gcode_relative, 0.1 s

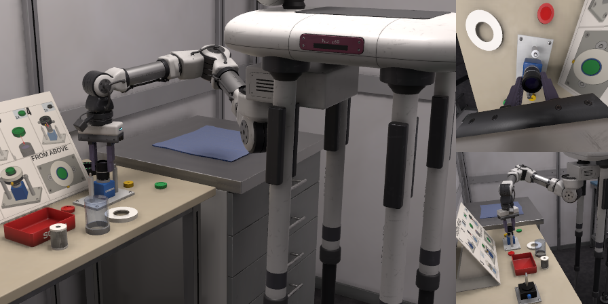R 661 136 95, 0 1 -100, 94 34 0, 35. Base. Camera -527 1405 644, 51 -81 -29, -85 -53 0

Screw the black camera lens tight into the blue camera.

G91 G1 X0.0 Y0.0 Z0.0 A-0.2 B-0.1 C-3.2 S49.5
